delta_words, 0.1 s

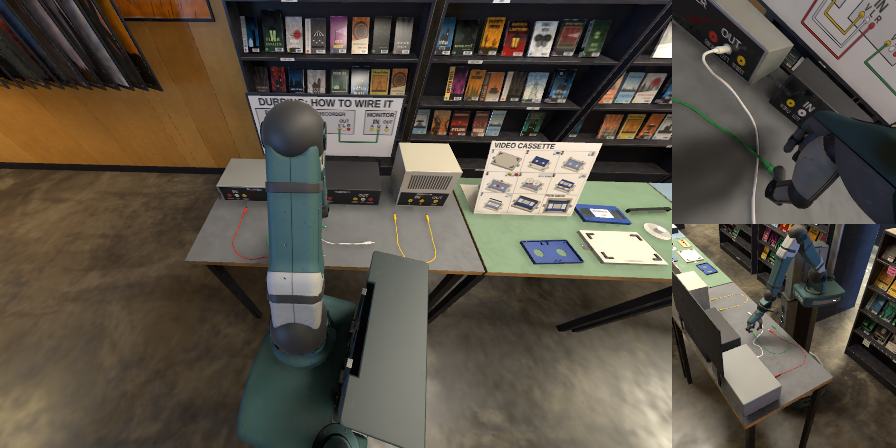R -72 717 586, -4 100 -1, 9 1 100, 13, tips 17 27 107, 17 67 108, 6 43 75. Base. Head -75 52. Camera 750, 0 78 62, 100 0 0

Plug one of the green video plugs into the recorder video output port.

R right 7 down 5 near 3 tipaway 1 cw 3 tipleft 2 open 1t500499499i500500500m500500500 E501500
